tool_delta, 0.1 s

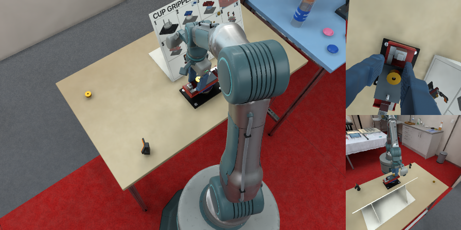R 79 881 597, 0 100 1, -59 -1 81, 36. Base. Camera 991, 0 89 45, 100 0 0

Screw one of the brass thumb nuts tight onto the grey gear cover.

R494495500501500500500 B500500500
